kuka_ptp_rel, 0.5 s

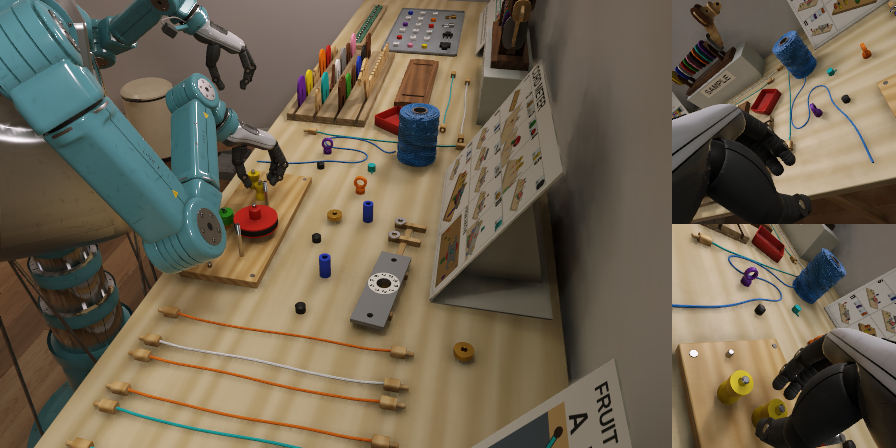R joints 28 16 -60 121 -8 -103 64, 386 -51 56, 0 0 -100, 99 -11 0, 32, tips 15 23 124, 21 70 125, 4 71 125. L joints 31 41 -29 135 36 -92 34, 425 188 163, 0 -1 -100, -96 29 0, 32, tips 15 -23 124, 22 -70 125, 4 -71 125. Torso joints 325. Base. Camera 79 -971 643, 37 72 -59, 88 -47 -1

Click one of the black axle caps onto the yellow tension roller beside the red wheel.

R: PTP_REL {A1 6.02, A2 -0.15, A3 6.50, A4 3.24, A5 8.84, A6 -3.31, A7 -8.47}
R: GRIP(46.5)
R: SET_thumb({thumb_x -0.2, thumb_y -6.2, thumb_z 0.0})
R: SET_index({index_x 0.1, index_y 7.2, index_z 0.1})
R: SET_middle({middle_x -0.1, middle_y 7.1, middle_z 0.1})
L: GRIP(32.3)
